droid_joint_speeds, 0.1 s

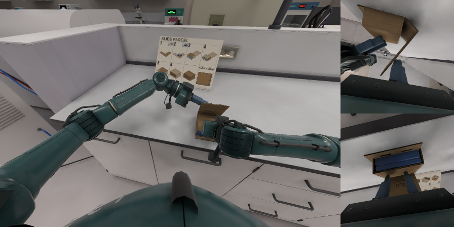R joints 67 44 -83 139 19 -100 90, 438 -143 953, 79 -7 -61, 9 100 0, 36. L joints 66 16 -61 75 116 -59 -59, 504 -107 1008, -14 -92 -38, 99 -15 0, 0. Torso joints 369. Base. Camera 112 7 1302, 73 6 -68, 8 -100 0

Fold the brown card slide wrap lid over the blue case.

[0.00, 0.00, 0.00, 0.00, 0.00, 0.00, 0.00, 0.67, -0.06, 0.06, -0.01, 0.17, -0.03, 0.04, 0.07, 1.00, 0.000, 0.000, 0.000, 0.00]
